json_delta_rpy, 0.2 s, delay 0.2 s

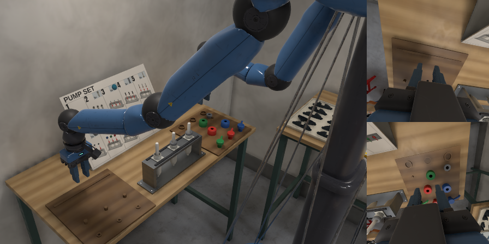R 525 -214 951, 0 0 -100, 0 -100 0, 39. L 573 394 888, 0 0 -100, 0 -100 0, 30. Base. Camera -261 859 1710, 53 -64 -55, -76 -65 2

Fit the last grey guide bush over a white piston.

{"right": {"position": {"x": 6.2, "y": -29.2, "z": -15.9}}}
